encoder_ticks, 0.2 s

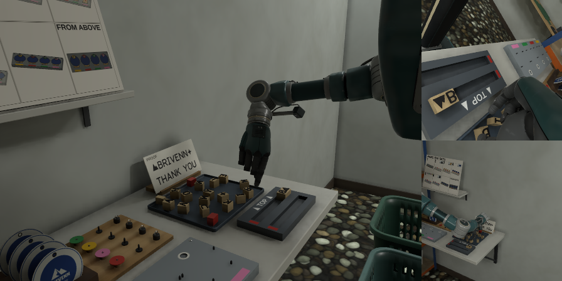R joints 13 63 -21 82 101 -88 -117, 400 -375 62, 12 5 -99, -38 92 0, 19, tips 15 23 124, 15 71 125, 7 43 74, -10 41 65, -21 39 59. Torso joints 778. Base. Camera 87 390 412, 49 -83 -29, -87 -50 -3
2192,2759,1809,2975,3194,1042,719,19,15,23,124,15,71,125,7,43,74,-10,41,65,-21,39,59,778,0,0,2048

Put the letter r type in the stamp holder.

2266,2727,1760,2939,3149,963,663,19,15,24,125,14,70,125,7,43,74,-10,41,65,-21,39,59,778,0,0,2048
